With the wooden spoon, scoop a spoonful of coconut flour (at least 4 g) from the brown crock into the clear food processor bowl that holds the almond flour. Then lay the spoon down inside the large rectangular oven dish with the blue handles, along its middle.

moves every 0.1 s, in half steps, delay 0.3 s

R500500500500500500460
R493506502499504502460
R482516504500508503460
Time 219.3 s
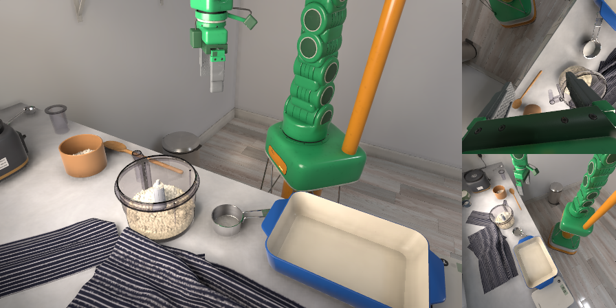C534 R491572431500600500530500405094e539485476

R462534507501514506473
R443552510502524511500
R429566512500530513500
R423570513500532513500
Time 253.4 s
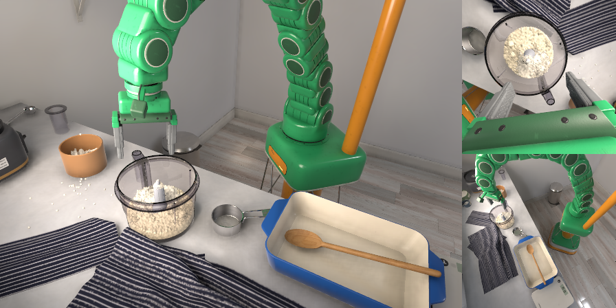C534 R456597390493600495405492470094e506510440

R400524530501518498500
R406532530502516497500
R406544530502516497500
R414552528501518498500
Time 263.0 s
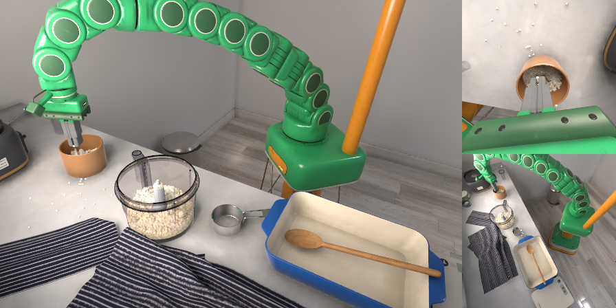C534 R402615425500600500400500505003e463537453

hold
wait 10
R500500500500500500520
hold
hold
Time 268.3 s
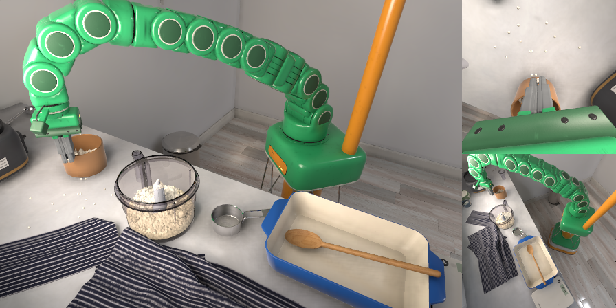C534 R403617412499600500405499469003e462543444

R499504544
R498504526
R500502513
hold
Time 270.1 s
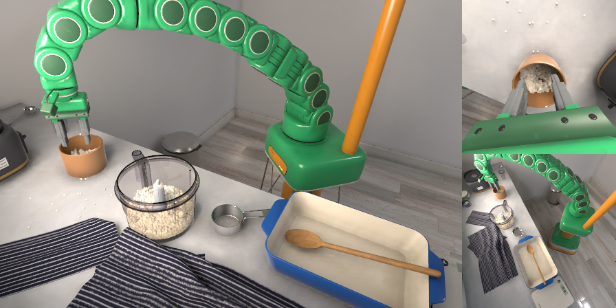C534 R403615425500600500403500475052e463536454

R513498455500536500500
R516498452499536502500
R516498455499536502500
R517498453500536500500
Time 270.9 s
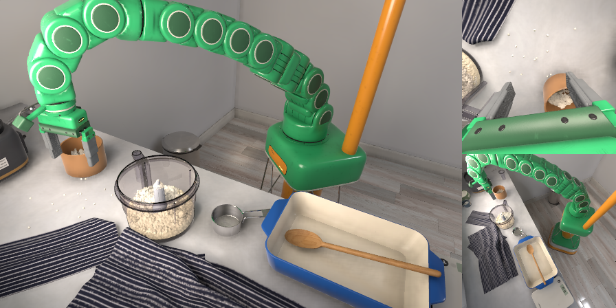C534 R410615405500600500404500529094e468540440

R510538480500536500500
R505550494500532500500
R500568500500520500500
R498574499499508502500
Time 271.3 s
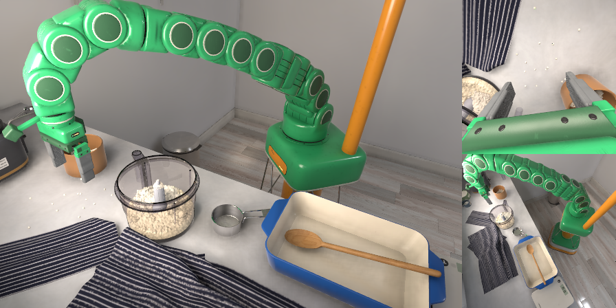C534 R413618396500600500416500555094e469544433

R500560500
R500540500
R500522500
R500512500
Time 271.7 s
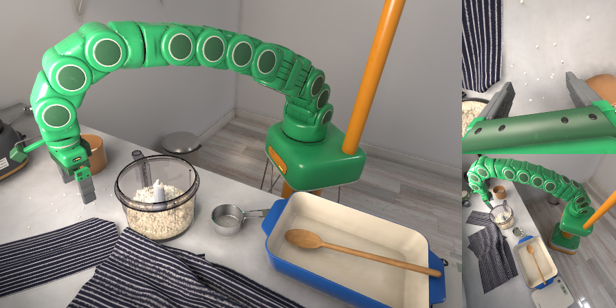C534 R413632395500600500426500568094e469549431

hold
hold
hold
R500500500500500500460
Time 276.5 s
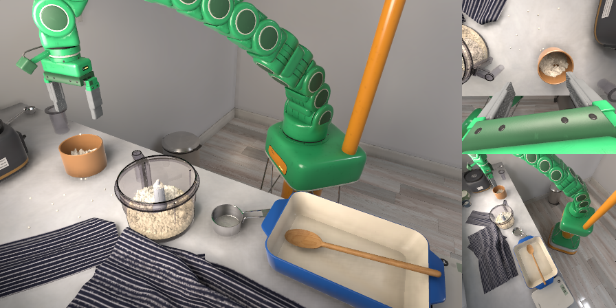C534 R411591421500600500405500530094e472524452

hold
hold
hold
hold
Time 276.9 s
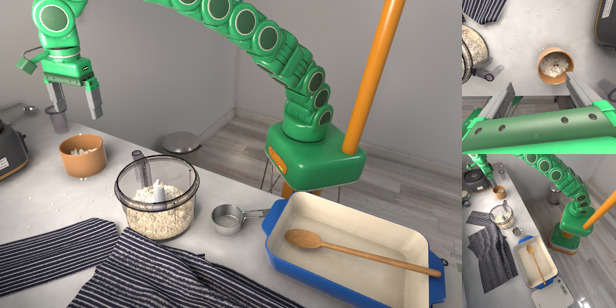C534 R411591421500600500405500530094e472524452

hold
hold
hold
hold
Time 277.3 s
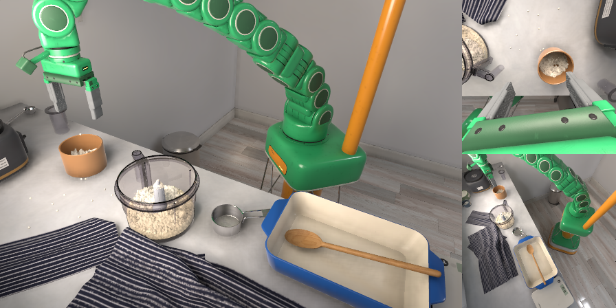C534 R411591421500600500405500530094e472524452

done
